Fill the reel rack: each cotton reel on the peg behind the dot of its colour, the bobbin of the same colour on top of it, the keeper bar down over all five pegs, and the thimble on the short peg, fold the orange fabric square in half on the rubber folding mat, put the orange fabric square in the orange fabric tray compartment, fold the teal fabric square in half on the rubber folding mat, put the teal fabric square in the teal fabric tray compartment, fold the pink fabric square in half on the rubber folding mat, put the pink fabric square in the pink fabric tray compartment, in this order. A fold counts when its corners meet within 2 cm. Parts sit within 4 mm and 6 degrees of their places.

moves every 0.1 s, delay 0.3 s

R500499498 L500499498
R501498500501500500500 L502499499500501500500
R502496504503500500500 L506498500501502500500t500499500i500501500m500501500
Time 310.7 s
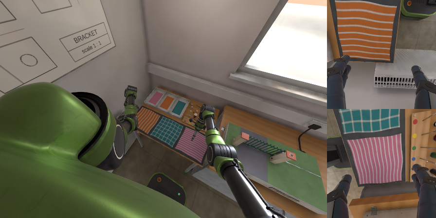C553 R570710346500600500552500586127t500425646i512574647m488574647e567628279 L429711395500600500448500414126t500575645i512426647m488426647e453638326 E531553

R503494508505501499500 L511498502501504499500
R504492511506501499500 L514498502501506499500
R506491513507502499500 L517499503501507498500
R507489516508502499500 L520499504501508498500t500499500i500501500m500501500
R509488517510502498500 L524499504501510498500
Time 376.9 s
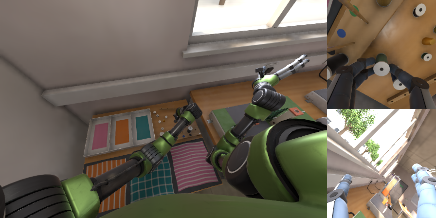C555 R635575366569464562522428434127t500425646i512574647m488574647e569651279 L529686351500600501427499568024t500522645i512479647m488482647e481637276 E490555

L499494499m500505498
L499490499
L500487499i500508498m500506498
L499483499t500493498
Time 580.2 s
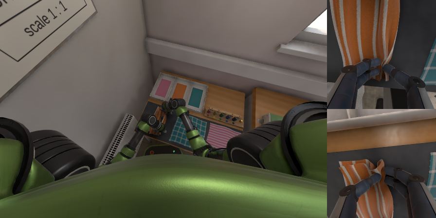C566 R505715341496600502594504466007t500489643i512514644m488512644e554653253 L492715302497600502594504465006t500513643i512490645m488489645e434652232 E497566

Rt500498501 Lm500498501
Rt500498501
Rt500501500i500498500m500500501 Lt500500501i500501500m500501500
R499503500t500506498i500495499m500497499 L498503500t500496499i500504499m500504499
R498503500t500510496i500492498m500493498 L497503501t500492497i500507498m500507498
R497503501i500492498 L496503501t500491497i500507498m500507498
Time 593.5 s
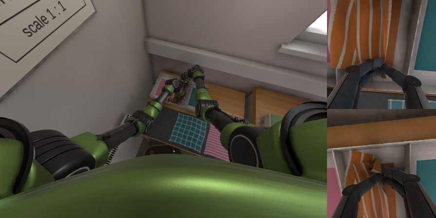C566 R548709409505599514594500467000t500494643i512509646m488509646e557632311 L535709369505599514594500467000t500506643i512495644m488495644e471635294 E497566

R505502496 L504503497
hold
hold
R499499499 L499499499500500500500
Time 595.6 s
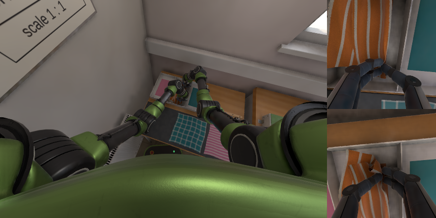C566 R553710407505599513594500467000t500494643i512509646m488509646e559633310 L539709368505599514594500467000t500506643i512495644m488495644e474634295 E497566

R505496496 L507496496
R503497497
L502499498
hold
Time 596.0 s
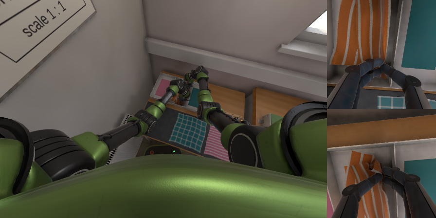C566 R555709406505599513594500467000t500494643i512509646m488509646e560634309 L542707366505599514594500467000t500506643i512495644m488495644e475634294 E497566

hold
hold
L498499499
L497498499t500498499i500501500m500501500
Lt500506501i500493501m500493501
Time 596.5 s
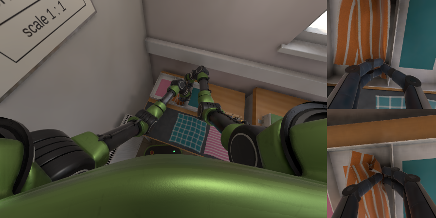C566 R556708405505599513594500467000t500494643i512509646m488509646e560634308 L543707366505599514594500467000t500506643i512495644m488495644e476634294 E497566

Lt500511503i500488502m500488502
Lt500511503i500488502m500488502
Li500493501m500493501
hold
hold
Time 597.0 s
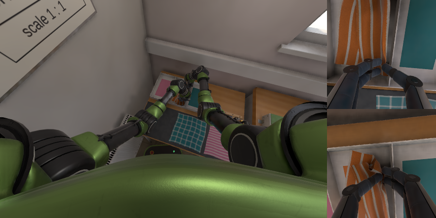C566 R556708405505599513594500467000t500494643i512509646m488509646e560634308 L543706366505599514594500467009t500514644i512487646m488487646e475634294 E497566

L498496500
L497491500499500500500
L494487501498500501500
L492484504496500501500t500499500
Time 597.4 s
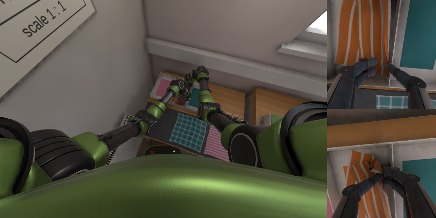C566 R556708405505599513594500467000t500494643i512509646m488509646e560634308 L543706366505599514594500467018t500518646i512483646m488483646e475634294 E497566

L488486508496499502500t500497499i500501500m500501500
R499499499 L485492510495499502500t500494498i500504499m500504499
L483499510495500502500t500498500i500501500m500501500
L485500510t500495499i500504499m500504499
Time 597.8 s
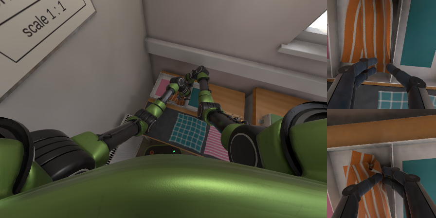C566 R556708405505599513594500467000t500494643i512509646m488509646e560634308 L540701368504599510594500467017t500517645i512483646m488483646e475633296 E497566

L489501507498500501500t500499500i500501500m500501500
L494500503t500495498i500504499m500504499
Lt500503501i500499501m500499501
hold
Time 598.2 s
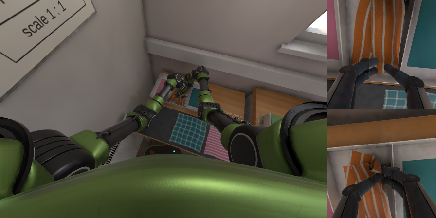C566 R556708405505599513594500467000t500494643i512509646m488509646e560634308 L535702371502600506594500467010t500513644i512486646m488486646e475630300 E497566

hold
L500505499501500499500t500501500i500500501m500499500
L501512499502500499500t500496499i500503499m500503499
L502518498502500499500t500498500i500503500m500503500
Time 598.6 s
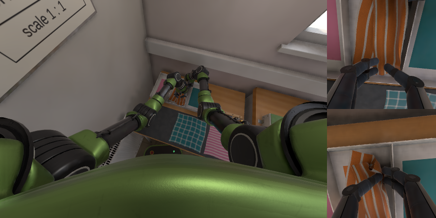C566 R556708405505599513594500467000t500494643i512509646m488509646e560634308 L535702372501600505595501467012t500515645i512486647m488486646e475629301 E497566

L502520498503500499500t500497499i500503499m500503499
L501519498t500500501i500501501m500501501
L500517498501500499500t500497499i500503499m500502499
L499511499t500500501i500500501m500500501
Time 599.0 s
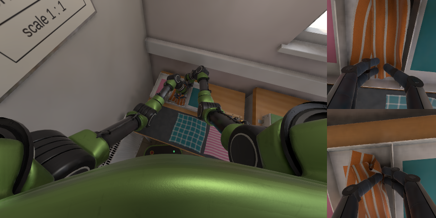C566 R556708405505599513594500467000t500494643i512509646m488509646e560634308 L536707372502600507595500467007t500512645i512488646m488488646e475629301 E497566

Lt500501501i500499500
Li500499500
L499499498
hold
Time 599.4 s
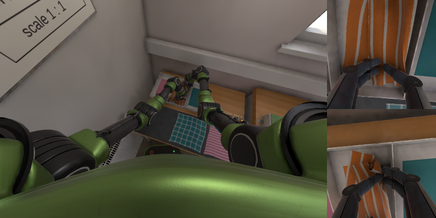C566 R556708405505599513594500467000t500494643i512509646m488509646e560634308 L536712372503600508595500467006t500512645i512489647m488488647e476627303 E497566

hold
hold
hold
L499500499
hold
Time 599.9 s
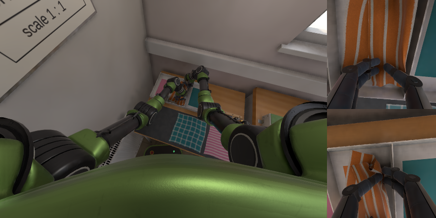C566 R556708405505599513594500467000t500494643i512509646m488509646e560634308 L536712372503600508595500467007t500512646i512489646m488488647e476627302 E497566

L499500499
hold
L496500501
L494500503
L492500504
L491500504
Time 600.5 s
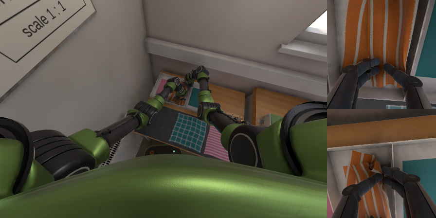C566 R556708405505599513594500467000t500494643i512509646m488509646e560634308 L536713372503600508595500467007t500512646i512489646m488488647e476627303 E497566

L491499505
L491500505
L492500504
L491500504
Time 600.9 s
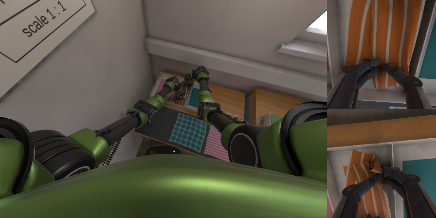C566 R556708405505599513594500467000t500494643i512509646m488509646e560634308 L533713374503600508595500467007t500512646i512489646m488489647e475626305 E497566

L491500504m500499500
L491500504
L491499504
L491499504
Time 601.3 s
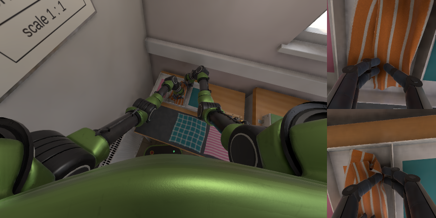C566 R556708405505599513594500467000t500494643i512509646m488509646e560634308 L531714376503600508595500467006t500512646i512489646m488490646e475625306 E497566

L491499505m500498501
L492499504
L494499502
L496499500
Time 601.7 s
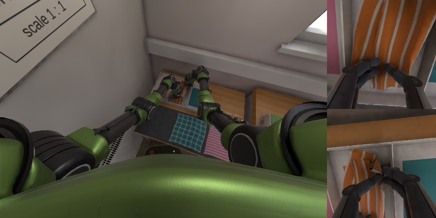C566 R556708405505599513594500467000t500494643i512509646m488509646e560634308 L528714378503600508595500467006t500512646i512489646m488490646e474624308 E497566

hold
Lt500500499m500498501
hold
hold
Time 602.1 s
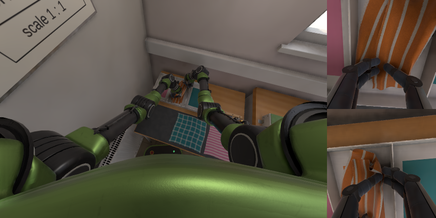C566 R556708405505599513594500467000t500494643i512509646m488509646e560634308 L527714379503600508595500467006t500512646i512489646m488489646e474623309 E497566

hold
Lt500500501m500497501
hold
hold
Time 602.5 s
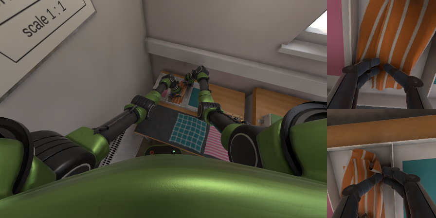C566 R556708405505599513594500467000t500494643i512509646m488509646e560634308 L527714379503600508595500467007t500513646i512489646m488489646e474622309 E497566

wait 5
L500499497
L503499495
L506499494
L507499493
L508499493
L508500493m500500501
L508499493
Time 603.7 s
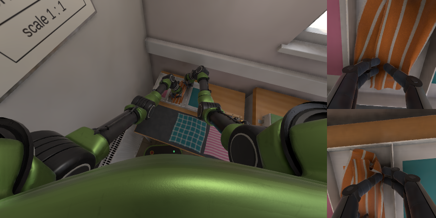C566 R556708405505599513594500467000t500494643i512509646m488509646e560634308 L528713378503600508595500467007t500512646i512489646m488487647e474623308 E497566

L507499493
L507500493m500501500
L507500493
L507499493m500501500
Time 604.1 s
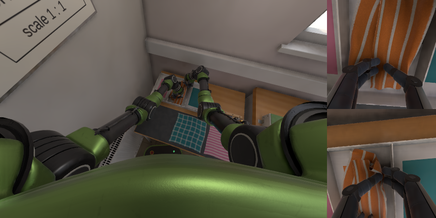C566 R556708405505599513594500467000t500494643i512509646m488509646e560634308 L531713377503600508595500467007t500512646i512489646m488487647e475623308 E497566

L508499493m500501500
L506499494
hold
hold
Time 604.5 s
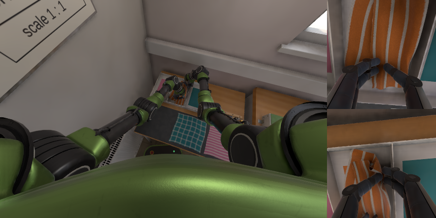C566 R556708405505599513594500467000t500494643i512509646m488509646e560634308 L534713375503600508595500467007t500512646i512489646m488488647e477624306 E497566

hold
L499497499
L499496499
L499494499m500500499
L499492498t500501499i500499500m500499499
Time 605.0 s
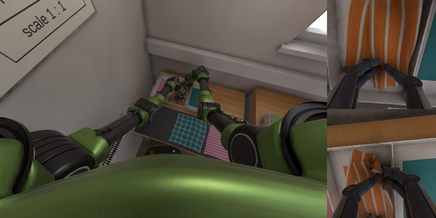C566 R556708405505599513594500467000t500494643i512509646m488509646e560634308 L535713374503600508595500467006t500512646i512489646m488489647e477624306 E497566

L499490497501500501500t500501500m500499500
L499490497501500503500t500502500i500498500m500498500
L499490496502500505500t500501500i500499500
L499490495502500506500t500501500i500499500
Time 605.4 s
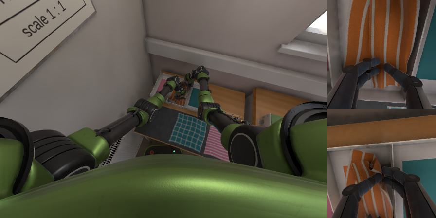C566 R556708405505599513594500467000t500494643i512509646m488509646e560634308 L536712374503600508595500467007t500513645i512488646m488489646e476626304 E497566

L499492493502500507500i500499500
L499494491502500507500t500501500m500499500
L499496490502500507500i500499500
L499497490502500507500t500501500i500499500m500499500
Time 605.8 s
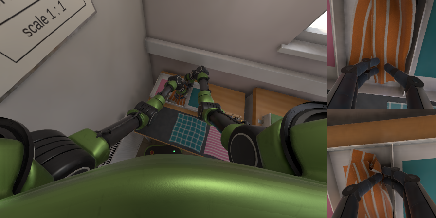C566 R556708405505599513594500467000t500494643i512509646m488509646e560634308 L535708373497599510594506468010t500514645i512487646m488487646e477628301 E497566

L499497490502500507500
L498497490501500506500
L498498492501500504500
L499498494
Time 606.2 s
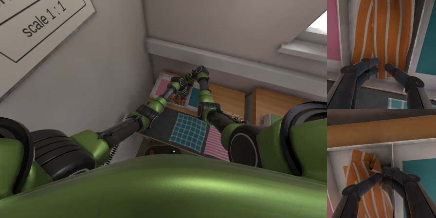C566 R556708405505599513594500467000t500494643i512509646m488509646e560634308 L535707370489599512594514468011t500515645i512486646m488486646e478629299 E497566

L499499496500500501500
hold
hold
L499499499
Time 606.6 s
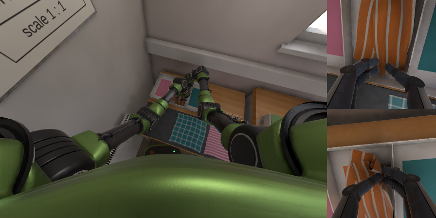C566 R556708405505599513594500467000t500494643i512509646m488509646e560634308 L535707368484598514593520468012t500515645i512486646m488486646e478631296 E497566

hold
Lt500501500i500499500m500498500
L496498499501500501500
L492497499501500502500t500504500i500496500m500496500
L487496499501500504500t500512500i500488500m500488500
L483495499501500505500t500504500i500496500m500496500
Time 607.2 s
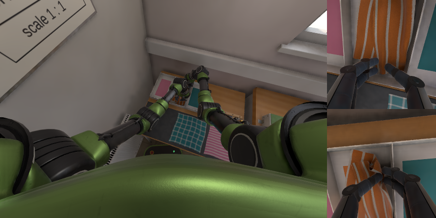C566 R556708405505599513594500467000t500494643i512509646m488509646e560634308 L535707367483598513592520468013t500516645i512485646m488485646e478631296 E497566

L480494500501500507500t500509500i500491500m500491500
L479493500501500507500t500504500i500496500m500496500
L479494499502500507500t500512500i500488500m500488500
L479496498502499506500t500503500i500496500m500497500
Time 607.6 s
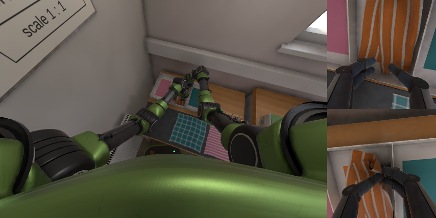C566 R556708405505599513594500467000t500494643i512509646m488509646e560634308 L530706368479597515591525468028t500523646i512478647m488478646e477633295 E497566

L479498497501499505500t500509500i500490500m500491500
L479499497t500515500i500485500m500485500
L478501497t500523500i500477500m500477500
L480502498t500526500i500474500m500474500
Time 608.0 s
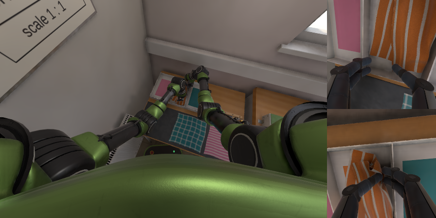C566 R556708405505599513594500467000t500494643i512509646m488509646e560634308 L523704368471594516589533469045t500532646i512470647m488470647e474635292 E497566

L485505498t500521500i500479500m500479500
L491506498t500515499i500485499m500485499
hold
L498502499
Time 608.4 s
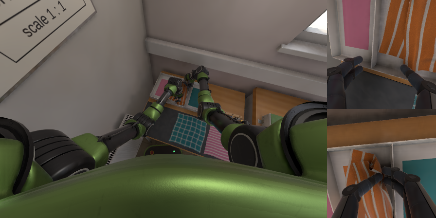C566 R556708405505599513594500467000t500494643i512509646m488509646e560634308 L516705367469594516589534469097t500558646i512444647m488444647e471638290 E497566

Lm500498500
hold
hold
L499501499
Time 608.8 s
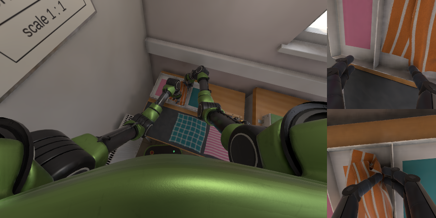C566 R556708405505599513594500467000t500494643i512509646m488509646e560634308 L514706367469594516589535469117t500568645i512433647m488434646e470638290 E497566

L499502499
L499503499
L499503499
hold
hold
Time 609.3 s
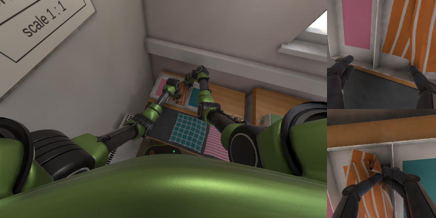C566 R556708405505599513594500467000t500494643i512509646m488509646e560634308 L514707367469594516589535469119t500568645i512433647m488432647e470638290 E497566

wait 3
L499500499
hold
L499501499
hold
hold
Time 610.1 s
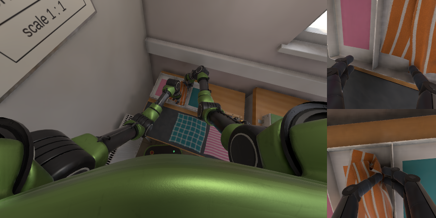C566 R556708405505599513594500467000t500494643i512509646m488509646e560634308 L514708367469594516589535469119t500568645i512433647m488432647e470638290 E497566

L499501499
hold
L499500499
hold
L497500500
L494500501
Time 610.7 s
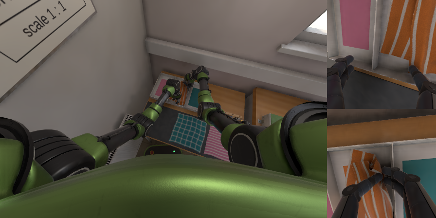C566 R556708405505599513594500467000t500494643i512509646m488509646e560634308 L514708367470594516589534469118t500568645i512433647m488432647e471638291 E497566

L492500502
L491500503
L491500503t500499501
L491500503
L491500503
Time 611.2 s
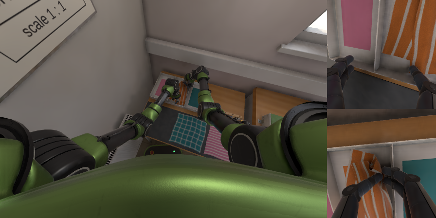C566 R556708405505599513594500467000t500494643i512509646m488509646e560634308 L513708368470594516589534469119t500569645i512433647m488432647e470638291 E497566

L491500503
L491500503
L492500502t500498500
L492500502
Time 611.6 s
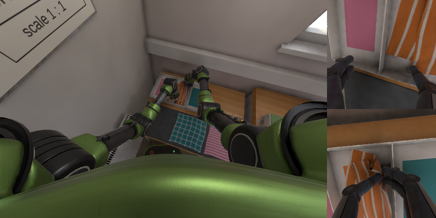C566 R556708405505599513594500467000t500494643i512509646m488509646e560634308 L510708370470594516589534469119t500569646i512433647m488432647e469638291 E497566

L492500503
L491500503
L491500503
L491500503
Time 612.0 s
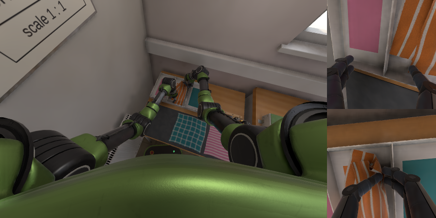C566 R556708405505599513594500467000t500494643i512509646m488509646e560634308 L507708371470594516589534469118t500568645i512433647m488432647e468638292 E497566

L491500503
L492500503
L492500502
L492500502
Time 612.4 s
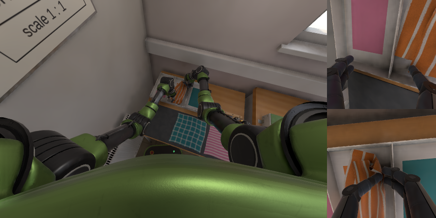C566 R556708405505599513594500467000t500494643i512509646m488509646e560634308 L504708372470594516589534469118t500568645i512433647m488432647e466638292 E497566

L491500503t500500501
L491500503
L491500503
L492500503t500499500
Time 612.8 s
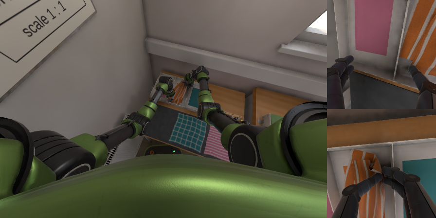C566 R556708405505599513594500467000t500494643i512509646m488509646e560634308 L502708374470594516589534469119t500569645i512433647m488432647e465638293 E497566

L492500503
hold
L496500500t500499500
hold
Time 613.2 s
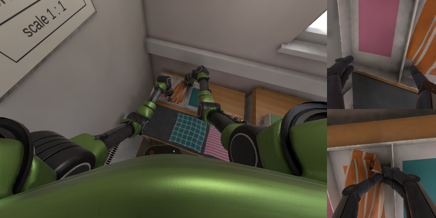C566 R556708405505599513594500467000t500494643i512509646m488509646e560634308 L499708375470594516589534469119t500569646i512433647m488432647e465638293 E497566

Lt500499500
hold
hold
L500500500
L499500502
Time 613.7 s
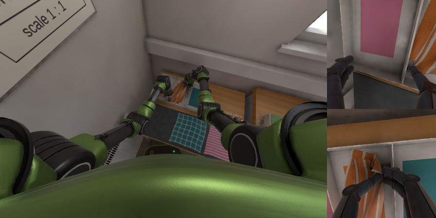C566 R556708405505599513594500467000t500494643i512509646m488509646e560634308 L498708375469594516589534469119t500568645i512433647m488432647e464638293 E497566

L499500503
L499499504
L499499504
L500500505
L500500504
